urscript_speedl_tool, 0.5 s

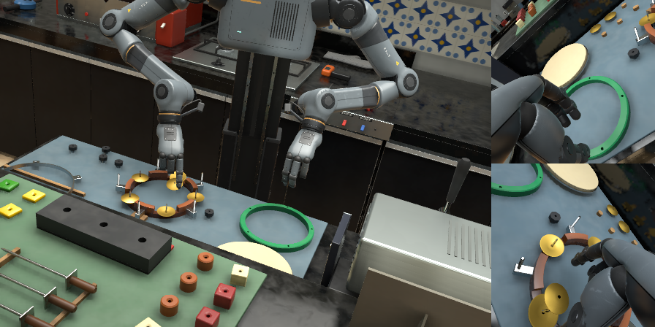R -101 748 1274, 1 98 17, 15 17 -97, 70, tips 17 -12 122, 29 105 123, 6 43 75, -13 40 67. L 226 692 1218, 1 100 0, 36 0 93, 34, tips 17 -22 123, 26 -72 124, 6 -72 125, -13 -40 67. Base. Camera 815, 7 48 88, 99 -14 0

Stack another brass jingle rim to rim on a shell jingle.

speedl(in_tool([-0.002, 0.001, 0.006, 0.02, 0.00, 0.00]), a=5) # right
rq_move(124) # right
set_thumb([0.000, 0.034, -0.001]) # right
set_index([-0.002, -0.024, 0.004]) # right
set_middle([0.000, 0.000, 0.000]) # right
set_ring([0.000, 0.000, 0.000]) # right
speedl(in_tool([0.000, 0.000, 0.000, 0.00, 0.00, 0.00]), a=5) # left
rq_move(164) # left
set_thumb([0.000, 0.000, 0.000]) # left
set_index([0.000, 0.000, 0.000]) # left
set_middle([0.000, 0.000, 0.000]) # left
set_ring([0.000, 0.000, 0.000]) # left
set_base([0.000, 0.000, 0.000])
